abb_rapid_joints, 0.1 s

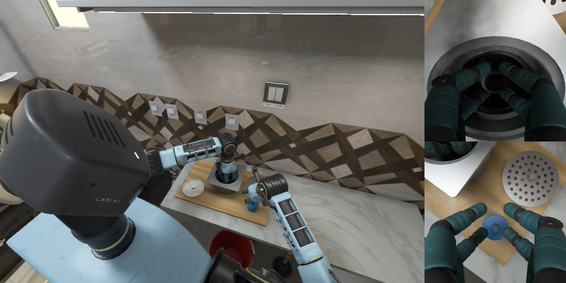R joints 24 40 -35 116 -134 80 -87, 484 -136 955, 35 31 -88, 67 -74 0, 19, tips 19 -18 131, 19 18 131, -19 18 131, -19 -18 131. L joints 62 1 -65 56 54 -92 96, 541 7 919, 0 0 -100, -67 -74 0, 8, tips 19 11 131, 19 -13 130, -19 -14 130, -19 13 130. Torso joints 780. Base. Camera 8 -220 1660, 66 36 -66, 44 -89 -5
T_ROB_R: MoveAbsJ [23.8,39.9,-35.0,116.3,-133.5,79.6,-86.8], vmax, fine, tool0;
T_ROB_R: g_MoveTo 19.3;
T_ROB_R: Set_thumb [18.6,-17.6,131.2];
T_ROB_R: Set_index [18.6,17.9,131.2];
T_ROB_R: Set_middle [-18.6,17.9,131.2];
T_ROB_R: Set_ring [-18.6,-17.8,131.2];
T_ROB_L: MoveAbsJ [61.7,1.5,-65.4,56.1,53.6,-91.8,95.8], vmax, fine, tool0;
T_ROB_L: g_MoveTo 7.8;
T_ROB_L: Set_thumb [19.2,11.2,130.6];
T_ROB_L: Set_index [18.6,-12.8,130.4];
T_ROB_L: Set_middle [-18.6,-13.6,130.5];
T_ROB_L: Set_ring [-18.6,12.9,130.2];
Set_torso [779.9];
Set_base [0.0,0.0,0.0];

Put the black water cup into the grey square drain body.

T_ROB_R: Set_thumb [18.6,-17.8,131.3];
T_ROB_R: Set_index [18.6,17.7,131.5];
T_ROB_R: Set_middle [-18.6,17.7,131.5];
T_ROB_R: Set_ring [-18.6,-17.7,131.5];
T_ROB_L: MoveAbsJ [61.7,1.5,-65.3,56.2,53.6,-91.8,95.8], vmax, fine, tool0;
T_ROB_L: g_MoveTo 13.5;
T_ROB_L: Set_thumb [19.1,14.7,130.6];
T_ROB_L: Set_index [18.6,-16.3,130.3];
T_ROB_L: Set_middle [-18.6,-17.1,130.4];
T_ROB_L: Set_ring [-18.6,16.4,130.1];
Set_base [-0.1,0.2,0.0];
